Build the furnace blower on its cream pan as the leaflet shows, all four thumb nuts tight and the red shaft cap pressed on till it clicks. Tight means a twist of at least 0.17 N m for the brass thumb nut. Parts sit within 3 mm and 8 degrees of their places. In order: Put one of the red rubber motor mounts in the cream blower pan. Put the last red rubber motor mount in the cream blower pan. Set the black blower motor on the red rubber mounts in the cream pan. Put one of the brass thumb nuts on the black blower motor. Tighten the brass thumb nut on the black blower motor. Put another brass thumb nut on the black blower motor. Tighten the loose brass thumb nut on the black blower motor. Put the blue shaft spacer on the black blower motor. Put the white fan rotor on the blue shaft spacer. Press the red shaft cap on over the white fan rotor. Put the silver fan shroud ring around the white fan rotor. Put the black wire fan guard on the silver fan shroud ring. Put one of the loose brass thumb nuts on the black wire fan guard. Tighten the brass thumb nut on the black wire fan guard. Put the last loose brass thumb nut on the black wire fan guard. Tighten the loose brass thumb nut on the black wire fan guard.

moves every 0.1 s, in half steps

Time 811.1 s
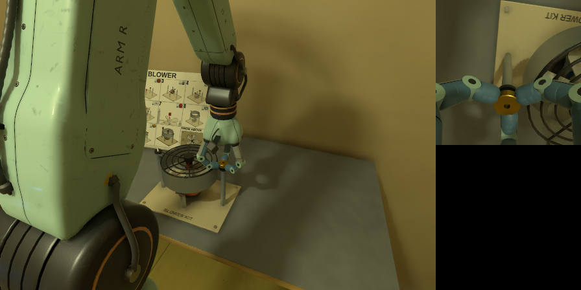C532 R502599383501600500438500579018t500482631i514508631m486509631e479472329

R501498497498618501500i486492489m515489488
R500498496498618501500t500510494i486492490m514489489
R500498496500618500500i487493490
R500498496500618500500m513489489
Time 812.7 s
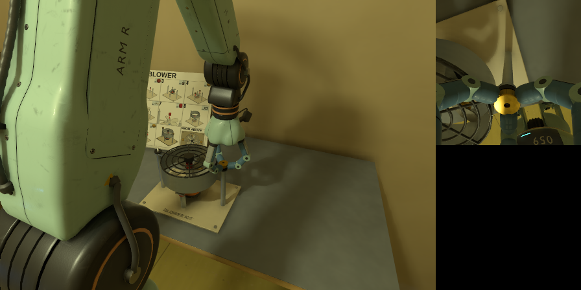C532 R503599382499600500523500403018t500482631i514508631m486509631e480472329

R497496499499600498500
R497498499500580500500
R498498501500548500500
hold
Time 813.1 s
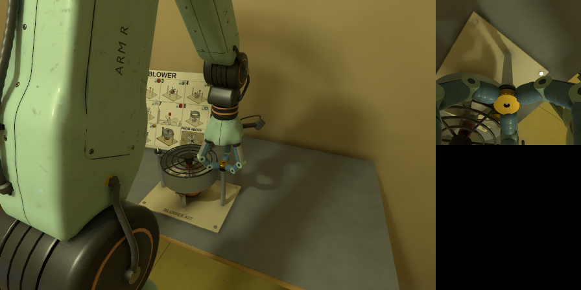C532 R503599382499600500475500403018t500481631i514508631m486508631e479472329

hold
hold
Rt500505497i493496495m507494495
R498498501500494500500t500499500i499500500m501500500
R498498501500466500500t500498500i502501500m498501500
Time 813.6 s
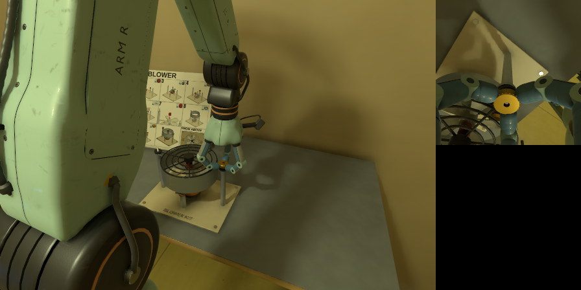C532 R503599382499600500479500402021t500480632i515508632m485509632e479472329

R500498500500434500500t500496500i503502500m497502500
R500498500500406500500t500495500i506503500m494503500
R500500500503390501500t500495500i506503500m494503500
R500500500503384501500t500498501m496502501
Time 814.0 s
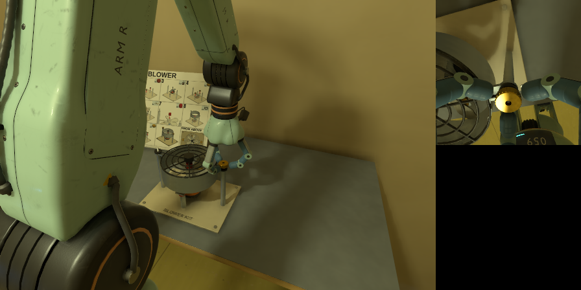C532 R502599382499600500549501413033t500474632i521512632m479512632e479472329

R500500500500384500500i502501501
R500500500500380500500
R500500500501382502500
R500500500501382502500
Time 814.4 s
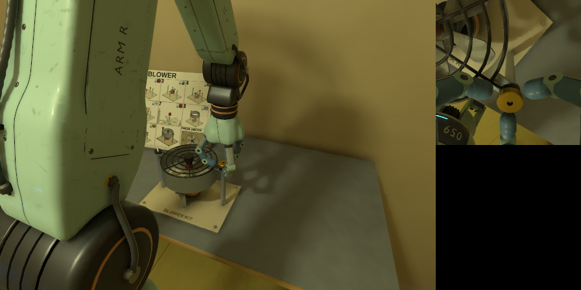C532 R502598382500600499599500485034t500475633i522512633m478512633e479472329

R500500500500384500500
R500500500500384500500
R500500500501382502500
R500500500501382502500
